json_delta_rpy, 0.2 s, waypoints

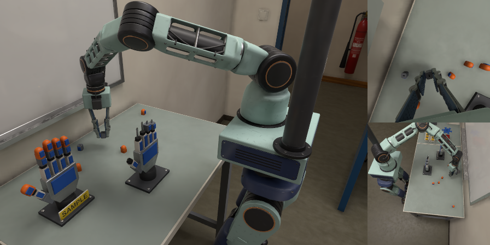R 618 83 75, 4 -4 -100, -75 -66 -1, 21. Base. Camera -124 759 644, 42 -77 -48, -87 -49 1

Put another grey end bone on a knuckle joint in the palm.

{"arm": {"position": {"x": -32.8, "y": 10.3, "z": 31.4}, "rotation": {"roll": -0.1, "pitch": 0.6, "yaw": 17.8}, "grip": 0.00}, "base": {"forward": -0.1, "left": 0.1, "turn_left": 0.0}}
